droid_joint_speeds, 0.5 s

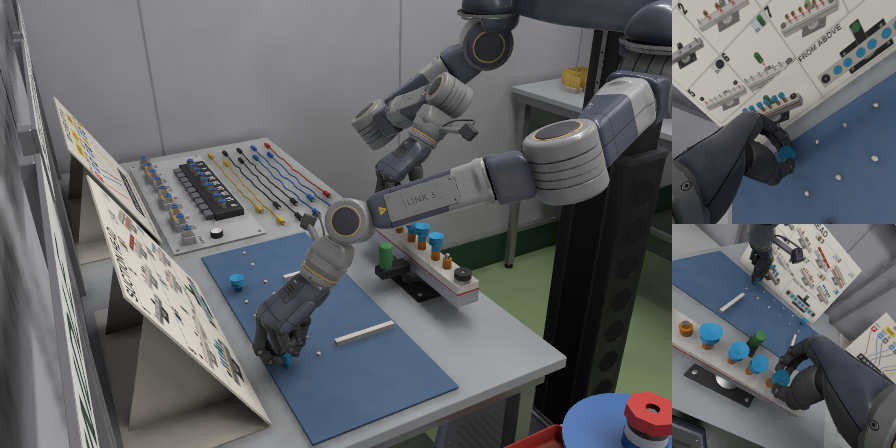R joints 32 52 -88 127 19 -107 73, 382 -64 118, 0 -1 -100, 100 0 0, 17, tips 16 30 124, 24 61 125, 6 62 125, -10 43 56, -21 41 51. L joints 16 80 -107 48 66 -41 49, 703 123 27, 0 -1 -100, -100 1 0, 15, tips 15 -32 124, 24 -62 125, 6 -62 124, -9 -41 57, -21 -40 52. Torso joints 621. Base. Camera 946 848 625, -38 -81 -45, -90 44 -3

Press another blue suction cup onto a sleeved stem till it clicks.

[0.00, 0.02, -0.01, 0.00, 0.02, 0.00, 0.02, 0.72, -0.003, -0.059, 0.017, 0.001, 0.035, 0.009, 0.000, 0.033, 0.009, 0.000, 0.000, 0.000, 0.000, 0.000, 0.000, 0.03, 0.03, 0.00, 0.07, -0.01, -0.03, 0.03, 0.99, 0.001, -0.005, 0.000, 0.000, 0.000, 0.000, 0.000, 0.003, 0.001, -0.001, -0.003, -0.003, -0.001, -0.003, -0.001, 0.002, 0.000, 0.000, 0.000]
